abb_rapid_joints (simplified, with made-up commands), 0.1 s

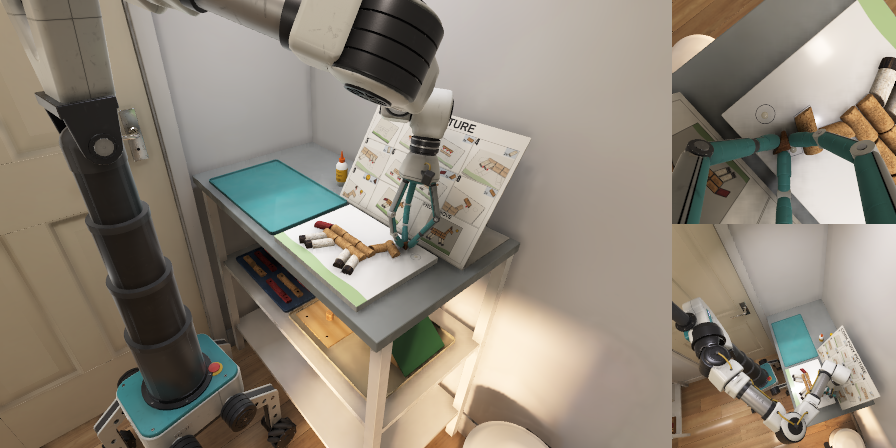R joints 53 64 -82 97 75 -80 -67, 436 -445 32, -22 -5 -97, -20 98 -1, 10, tips 0 -12 199, 11 6 200, -9 5 198. Torso joints 544. Base. Camera -180 -805 532, 61 57 -55, 68 -73 0
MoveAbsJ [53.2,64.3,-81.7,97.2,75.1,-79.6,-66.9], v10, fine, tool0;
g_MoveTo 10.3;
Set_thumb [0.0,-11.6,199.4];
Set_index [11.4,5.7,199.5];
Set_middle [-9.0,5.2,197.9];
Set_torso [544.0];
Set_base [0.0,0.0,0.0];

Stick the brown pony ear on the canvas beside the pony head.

MoveAbsJ [53.1,64.2,-81.7,97.1,75.1,-79.5,-67.0], v20, fine, tool0;
g_MoveTo 11.1;
Set_thumb [0.0,-12.0,198.8];
Set_index [11.8,6.8,199.6];
Set_middle [-9.3,5.2,197.6];
Set_base [0.0,0.1,0.0];
